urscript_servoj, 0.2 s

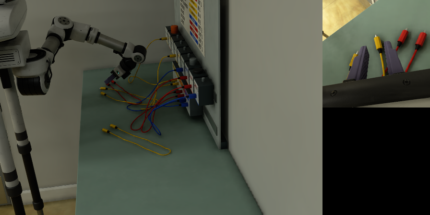R joints -77 110 117 94 88 110 -160, 524 404 56, -67 37 -64, 48 88 0, 28. Torso joints 605. Base. Camera 531 -1659 871, 10 90 -43, 99 -14 -6
servoj([-1.3525, 1.9120, 2.0409, 1.6443, 1.5302, 1.9282, -2.7890])
rq_move(191)
set_torso([0.605])
set_base([0.000, 0.000, 0.0000])

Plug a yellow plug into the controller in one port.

servoj([-1.3721, 1.8958, 2.0563, 1.6296, 1.5299, 1.9204, -2.8024])
set_base([0.000, 0.000, -0.0006])
